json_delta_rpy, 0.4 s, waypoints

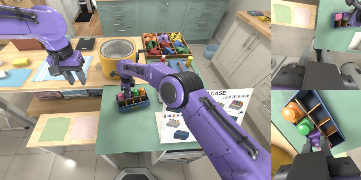R 583 48 92, 0 0 -100, -98 19 0, 27. L 448 226 351, 0 0 -100, 0 -100 0, 35. Base. Head 0 52. Camera 125 0 705, 62 0 -79, 0 -100 0

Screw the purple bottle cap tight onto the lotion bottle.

{"right": {"position": {"x": 0.1, "y": 0.1, "z": -1.2}, "rotation": {"roll": 0.0, "pitch": 0.0, "yaw": 0.5}, "grip": 0.44}, "left": {"position": {"x": 0.0, "y": -0.2, "z": 0.2}}, "base": {"forward": 0.2, "left": 0.0, "turn_left": 0.0}, "head": {"pan": 0.1, "tilt": 0.0}}
